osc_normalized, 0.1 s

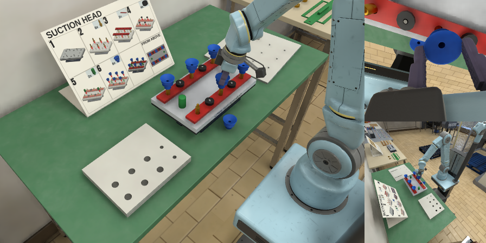R 433 -39 167, 20 10 -98, 48 -88 0, 43. Base. Camera 31 583 769, 46 -50 -73, -74 -67 0

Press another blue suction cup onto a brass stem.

[0.000, 0.000, -0.019, 0.000, 0.000, 0.000, 0.07, 0.000, 0.000, 0.000]
